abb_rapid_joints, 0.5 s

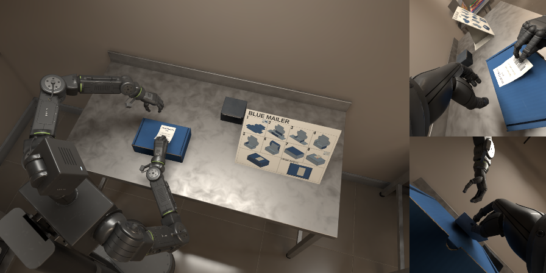R joints 25 15 -66 91 112 30 -90, 518 106 111, 73 38 -57, 43 39 81, 0, tips 12 35 104, 20 44 105, 2 41 105, -8 36 47, -18 35 42. L joints 97 49 -117 86 113 -34 -27, 589 218 177, 0 0 -100, -64 76 0, 36, tips 13 -15 105, 17 -63 105, 3 -64 105, -10 -64 102, -23 -66 92. Torso joints 781. Base. Camera 73 -534 1444, 38 32 -87, 64 -77 0
T_ROB_R: MoveAbsJ [24.7,14.7,-66.3,90.9,111.6,30.5,-90.1], vmax, fine, tool0;
T_ROB_R: g_MoveTo 0.0;
T_ROB_R: Set_thumb [12.1,35.2,104.1];
T_ROB_R: Set_index [20.2,44.2,104.6];
T_ROB_R: Set_middle [1.5,41.4,104.8];
T_ROB_R: Set_ring [-8.5,35.8,46.5];
T_ROB_R: Set_little [-18.3,35.1,42.2];
T_ROB_L: MoveAbsJ [97.4,49.4,-116.9,85.6,113.4,-34.2,-27.0], vmax, fine, tool0;
T_ROB_L: g_MoveTo 35.6;
T_ROB_L: Set_thumb [12.7,-15.3,104.5];
T_ROB_L: Set_index [17.4,-63.2,105.2];
T_ROB_L: Set_middle [3.2,-63.8,104.9];
T_ROB_L: Set_ring [-10.4,-64.1,102.0];
T_ROB_L: Set_little [-22.9,-65.8,91.9];
Set_torso [780.8];
Set_base [0.0,0.0,0.0];

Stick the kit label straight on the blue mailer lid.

T_ROB_R: MoveAbsJ [25.1,15.3,-66.5,91.1,111.8,29.4,-89.7], vmax, fine, tool0;
T_ROB_R: Set_thumb [10.4,53.5,96.0];
T_ROB_R: Set_index [18.1,36.0,100.9];
T_ROB_R: Set_middle [4.5,31.4,98.8];
T_ROB_R: Set_ring [-8.9,35.3,47.0];
T_ROB_R: Set_little [-18.0,35.1,42.2];
T_ROB_L: MoveAbsJ [87.6,38.9,-112.6,79.3,116.4,-33.2,-37.9], vmax, fine, tool0;
T_ROB_L: g_MoveTo 36.3;
T_ROB_L: Set_thumb [12.2,-14.5,104.6];
T_ROB_L: Set_index [17.3,-63.4,105.2];
T_ROB_L: Set_middle [3.2,-63.6,104.9];
T_ROB_L: Set_ring [-10.5,-63.9,102.0];
T_ROB_L: Set_little [-22.9,-65.6,91.9];
Set_base [0.1,-0.1,0.0];
